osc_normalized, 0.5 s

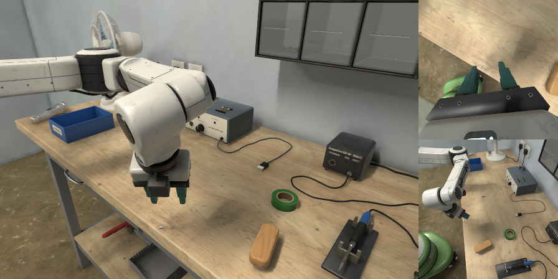R 302 -483 969, 41 -4 -91, -8 -100 0, 45. Camera -137 -534 1312, 89 -6 -45, -6 -100 0

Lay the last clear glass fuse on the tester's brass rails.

[-0.185, 0.074, -0.092, 0.002, 0.012, 0.052, 0.04]
